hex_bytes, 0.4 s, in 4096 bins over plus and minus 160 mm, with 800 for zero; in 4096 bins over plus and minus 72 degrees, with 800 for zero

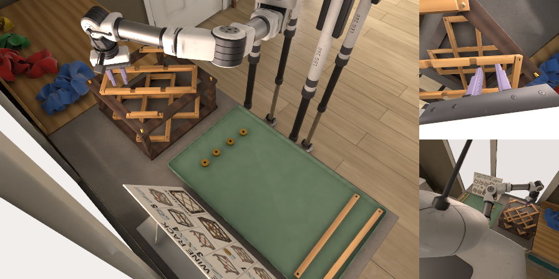R -329 728 713, -1 100 0, -99 -1 -16, 27. Base. Camera 934, -3 84 54, 100 4 0

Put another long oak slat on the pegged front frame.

AFF4607DA80B806646B9E800800800
